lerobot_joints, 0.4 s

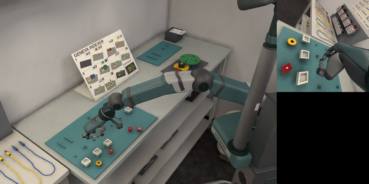R joints -80 58 53 31 -16, 182 759 62, 17 1 -98, -6 100 0, 5, tips 18 32 107, 18 60 108, 7 44 65. Torso joints 592. Base. Camera -690 740 960, 78 -17 -60, -22 -98 -1
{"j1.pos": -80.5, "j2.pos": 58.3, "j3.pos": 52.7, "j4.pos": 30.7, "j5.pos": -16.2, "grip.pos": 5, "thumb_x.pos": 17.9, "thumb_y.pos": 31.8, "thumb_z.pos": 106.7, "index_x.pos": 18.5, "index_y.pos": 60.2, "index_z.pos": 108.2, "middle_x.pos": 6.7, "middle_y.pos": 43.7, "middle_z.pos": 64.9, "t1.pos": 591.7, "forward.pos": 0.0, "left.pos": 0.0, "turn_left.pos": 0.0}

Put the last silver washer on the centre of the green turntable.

{"j1.pos": -74.1, "j2.pos": 45.2, "j3.pos": 75.2, "j4.pos": 21.9, "j5.pos": -16.1, "grip.pos": 0, "thumb_x.pos": 17.7, "thumb_y.pos": 34.5, "thumb_z.pos": 105.5, "index_x.pos": 19.2, "index_y.pos": 56.0, "index_z.pos": 106.2, "middle_x.pos": 6.7, "middle_y.pos": 44.5, "middle_z.pos": 64.2, "t1.pos": 591.6, "forward.pos": -0.1, "left.pos": 0.0, "turn_left.pos": 0.0}
